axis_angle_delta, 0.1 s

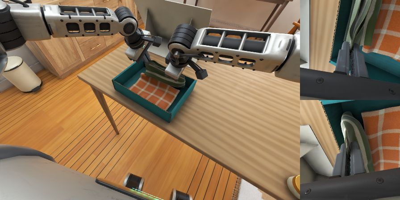R 530 37 105, 46 0 -89, -85 28 -44, 4. L 577 178 106, 40 -19 -90, -85 28 -44, 4. Base. Head 17 53. Camera 111 22 462, 58 18 -79, 30 -96 0

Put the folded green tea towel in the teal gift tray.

right position: -1.0 0.4 -0.9; rotation: -0.66 -0.63 -0.41 1.2; gripper: 0.2
left position: -1.0 0.3 -0.9; rotation: -0.16 -0.99 0.00 1.1; gripper: 0.3
base: 0.0 0.0 0.0
head: -0.1 0.1
